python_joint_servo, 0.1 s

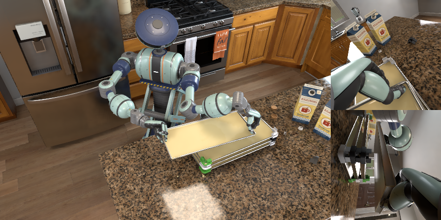R joints 91 1 -89 65 -8 9 41, 652 268 141, 71 61 -34, -46 77 44, 0, tips 15 39 125, 17 50 125, 6 45 63, -10 43 55. L joints 84 10 52 81 -95 -98 42, 412 663 135, 13 4 -99, 67 -74 6, 0, tips 51 -28 119, 20 -42 116, 5 -43 113, -11 -43 112. Torso joints 294. Camera 1495 622 1168, -69 -28 -67, -36 93 -2
right.servo_j([1.583, 0.020, -1.551, 1.131, -0.144, 0.163, 0.720])
right.gripper.move(0.000)
right.move_thumb(0.015, 0.039, 0.125)
right.move_index(0.017, 0.050, 0.125)
right.move_middle(0.006, 0.045, 0.063)
right.move_ring(-0.010, 0.043, 0.055)
left.servo_j([1.473, 0.182, 0.910, 1.414, -1.666, -1.715, 0.738])
left.gripper.move(0.000)
left.move_thumb(0.051, -0.028, 0.119)
left.move_index(0.020, -0.042, 0.116)
left.move_middle(0.005, -0.043, 0.113)
left.move_ring(-0.011, -0.043, 0.112)
torso.move(0.294)

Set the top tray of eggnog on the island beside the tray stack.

right.servo_j([1.599, 0.043, -1.562, 1.160, -0.137, 0.143, 0.735])
right.move_thumb(0.019, 0.071, 0.110)
right.move_index(0.023, 0.021, 0.110)
left.servo_j([1.474, 0.163, 0.898, 1.416, -1.676, -1.731, 0.751])
left.move_thumb(0.051, -0.036, 0.117)
left.move_index(0.019, -0.037, 0.112)
left.move_middle(0.005, -0.038, 0.108)
left.move_ring(-0.010, -0.040, 0.109)
